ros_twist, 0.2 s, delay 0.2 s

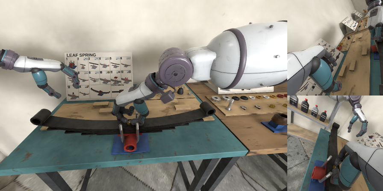R 574 26 95, 1 7 -100, 33 94 7, 3, tips 24 41 133, 27 73 135, 9 55 88. L 718 298 168, 17 -20 -97, -63 73 -26, 57, tips 21 -19 153, 30 -97 155, 6 -96 155. Base. Head -4 31. Camera 270 -6 393, 85 -6 -52, -7 -100 0

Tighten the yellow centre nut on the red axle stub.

right_twist: {linear: {x: 0.000, y: 0.000, z: 0.000}, angular: {x: 0.00, y: 0.00, z: 0.00}}
right_gripper: {position: 0.005}
right_thumb: {thumb_x: -0.005, thumb_y: -0.033, thumb_z: 0.008}
right_index: {index_x: -0.005, index_y: 0.032, index_z: 0.008}
right_middle: {middle_x: 0.000, middle_y: 0.000, middle_z: 0.000}
left_twist: {linear: {x: 0.000, y: 0.000, z: 0.000}, angular: {x: 0.00, y: 0.00, z: 0.00}}
left_gripper: {position: 0.057}
left_thumb: {thumb_x: 0.000, thumb_y: 0.000, thumb_z: 0.000}
left_index: {index_x: 0.000, index_y: 0.000, index_z: 0.000}
left_middle: {middle_x: 0.000, middle_y: 0.000, middle_z: 0.000}
cmd_vel: {linear: {x: 0.000, y: 0.000}, angular: {z: 0.00}}
head: {pan: 0.00, tilt: 0.00}
